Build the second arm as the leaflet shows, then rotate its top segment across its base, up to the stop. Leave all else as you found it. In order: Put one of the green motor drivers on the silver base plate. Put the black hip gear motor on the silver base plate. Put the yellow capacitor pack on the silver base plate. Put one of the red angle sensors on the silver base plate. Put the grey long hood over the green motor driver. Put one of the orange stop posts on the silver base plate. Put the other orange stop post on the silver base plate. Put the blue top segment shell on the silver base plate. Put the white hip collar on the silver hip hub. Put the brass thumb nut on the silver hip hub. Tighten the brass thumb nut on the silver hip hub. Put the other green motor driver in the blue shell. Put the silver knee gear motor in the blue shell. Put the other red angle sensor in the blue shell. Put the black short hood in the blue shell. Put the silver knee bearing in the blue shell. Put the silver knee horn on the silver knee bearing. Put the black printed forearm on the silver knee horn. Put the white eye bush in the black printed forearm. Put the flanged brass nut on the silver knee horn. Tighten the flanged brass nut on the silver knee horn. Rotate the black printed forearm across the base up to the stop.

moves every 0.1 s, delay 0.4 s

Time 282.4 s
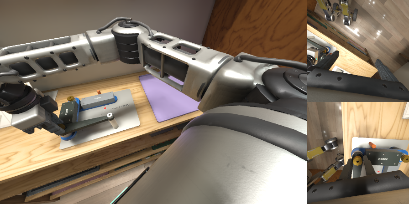C550 R423583293500600500427500568032e488527325 L400523230500600500426500433110e413482160 E458550

R500500500500446500500
R500500500500446500500
R500500500500446500500
R500500500500446500500
R500500500500446499500
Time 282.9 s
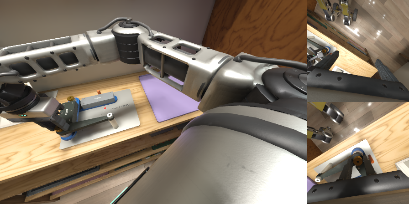C550 R423583293500600500401500485032e488527325 L400523230500600500426500433110e413482160 E458550

R500500500500446499500
R500500500500445500500
R500500500500449500500
R500500500500468500500
hold
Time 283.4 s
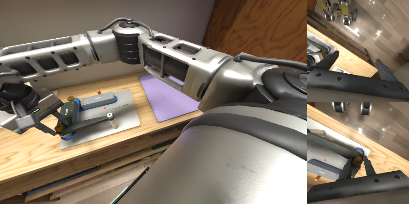C550 R423582293500600500469500405032e488527325 L400523230500600500426500433110e413482160 E458550

hold
hold
R500500500501500500468
hold
hold
